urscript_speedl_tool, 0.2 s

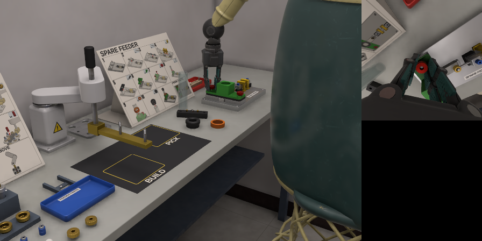R 128 527 1649, 0 100 0, 100 0 8, 25. Base. Camera 1449, 0 38 92, 100 0 0

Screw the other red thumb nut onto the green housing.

speedl(in_tool([0.000, 0.000, 0.000, 0.00, 0.00, 0.00]), a=5)
rq_move(226)
set_base([0.000, 0.000, 0.00])
